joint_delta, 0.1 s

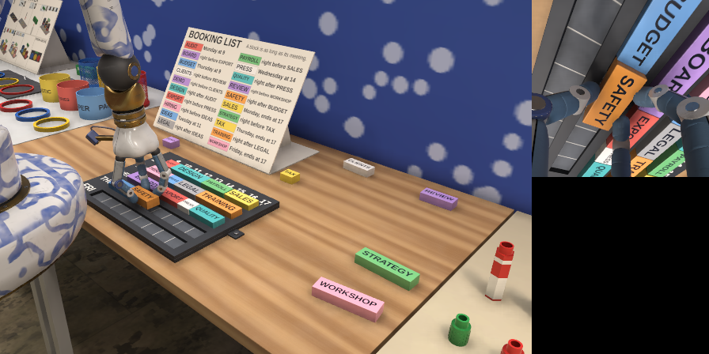R joints -19 35 -5 135 -1 5 15, 388 70 39, 9 -3 -100, 100 1 9, 32, tips 0 -30 147, 18 12 146, -18 12 147. Torso joints 565. Base. Camera -108 -722 514, 66 61 -44, 68 -73 1

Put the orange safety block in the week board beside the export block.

R501502500499500498500485t500510497i498493498m502494498
